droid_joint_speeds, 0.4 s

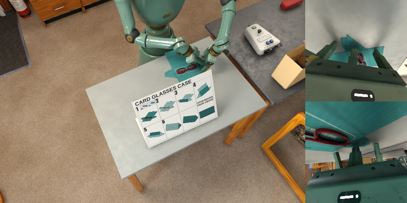R joints 27 7 -48 88 40 -59 8, 483 66 22, 43 57 -70, -80 60 0, 0. L joints 59 18 -69 66 104 -94 -59, 490 71 20, -21 -31 -93, 80 -59 2, 110. Torso joints 324. Base. Camera 1178 -553 1201, -45 17 -88, 45 89 -6

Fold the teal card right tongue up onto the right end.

[-0.02, -0.01, 0.00, -0.04, -0.04, 0.05, -0.01, 0.99, 0.00, -0.04, 0.00, -0.08, -0.01, 0.00, -0.06, 0.00, 0.000, 0.000, 0.000, 0.000]
